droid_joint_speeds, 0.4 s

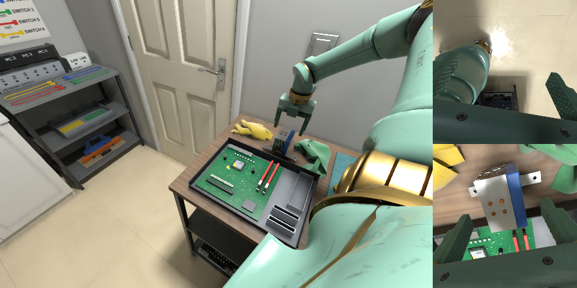R joints -10 116 -28 87 -70 59 41, 336 -628 143, 0 0 -100, -97 -24 0, 84. L joints 53 127 -63 127 127 -80 -64, 221 520 218, 1 0 -100, 100 0 1, 110. Torso joints 345. Base. Head -43 43. Camera 124 -57 567, 53 -50 -68, -68 -73 0

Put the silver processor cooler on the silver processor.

[-0.13, -0.08, 0.09, -0.05, -0.04, -0.04, 0.03, 0.29, 0.00, 0.00, 0.00, 0.00, 0.00, 0.00, 0.00, 0.00, 0.000, 0.000, 0.000, 0.000, 0.00, 0.00]
